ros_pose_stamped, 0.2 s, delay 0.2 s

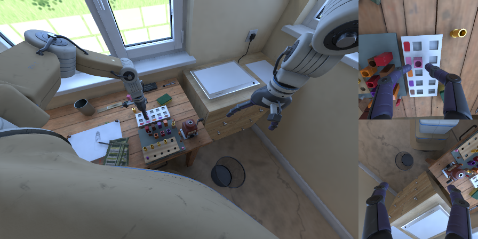R 390 -123 298, 0 0 -100, 0 100 0, 126, tips 0 -74 146, 0 74 147. L 392 373 63, 1 0 -100, 73 68 1, 29, tips 0 23 146, 0 -22 147. Base. Camera 84 28 663, 50 20 -84, 37 -93 0
right_pose: {position: {x: 0.3904, y: -0.1233, z: 0.2978}, orientation: {x: 0.000, y: -1.000, z: 0.001, w: 0.001}}
right_gripper: {position: 0.1261}
right_thumb: {thumb_x: 0.0000, thumb_y: -0.0744, thumb_z: 0.1461}
right_index: {index_x: 0.0000, index_y: 0.0736, index_z: 0.1467}
left_pose: {position: {x: 0.3923, y: 0.3734, z: 0.0629}, orientation: {x: 0.400, y: 0.916, z: 0.003, w: 0.003}}
left_gripper: {position: 0.0285}
left_thumb: {thumb_x: 0.0000, thumb_y: 0.0227, thumb_z: 0.1465}
left_index: {index_x: 0.0000, index_y: -0.0225, index_z: 0.1466}
base: {forward: 0.0000, left: 0.0000, turn_left: 0.000}

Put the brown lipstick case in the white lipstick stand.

right_pose: {position: {x: 0.3904, y: -0.1233, z: 0.2977}, orientation: {x: 0.000, y: -1.000, z: 0.001, w: 0.001}}
left_pose: {position: {x: 0.3824, y: 0.3655, z: 0.0837}, orientation: {x: 0.487, y: 0.874, z: 0.002, w: -0.002}}
left_gripper: {position: 0.0287}
left_thumb: {thumb_x: 0.0000, thumb_y: 0.0226, thumb_z: 0.1465}
left_index: {index_x: 0.0000, index_y: -0.0231, index_z: 0.1467}
base: {forward: -0.0001, left: 0.0000, turn_left: -0.001}
